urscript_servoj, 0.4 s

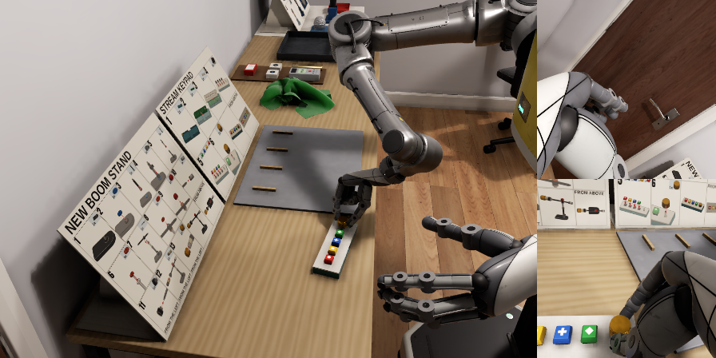R joints 80 25 -98 119 -146 97 -14, 481 -1 47, 28 33 -90, 77 -64 0, 9, tips 16 33 134, 16 67 135, 7 49 67, -11 47 60. L joints -12 42 58 136 -117 70 -88, 439 466 387, 84 -51 -20, -50 -86 10, 104, tips 9 10 133, 25 -112 135, 6 -113 135, -11 -113 131. Torso joints 693. Base. Camera 558 898 794, 9 -81 -58, -100 -8 -3
servoj([1.4012, 0.4368, -1.7077, 2.0801, -2.5430, 1.7014, -0.2490]) # right
rq_move(233) # right
set_thumb([0.016, 0.033, 0.134]) # right
set_index([0.016, 0.067, 0.135]) # right
set_middle([0.007, 0.049, 0.067]) # right
set_ring([-0.011, 0.047, 0.060]) # right
servoj([-0.2105, 0.7342, 1.0174, 2.3719, -2.0423, 1.2178, -1.5291]) # left
rq_move(0) # left
set_thumb([0.009, 0.010, 0.133]) # left
set_index([0.025, -0.112, 0.135]) # left
set_middle([0.006, -0.113, 0.135]) # left
set_ring([-0.011, -0.113, 0.131]) # left
set_torso([0.693])
set_base([0.000, 0.000, 0.0000])

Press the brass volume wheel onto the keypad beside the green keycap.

servoj([1.3944, 0.4301, -1.7143, 2.0724, -2.5517, 1.6994, -0.2464]) # right
rq_move(255) # right
set_thumb([0.014, 0.044, 0.131]) # right
set_index([0.018, 0.057, 0.132]) # right
set_base([0.000, 0.000, 0.0002])
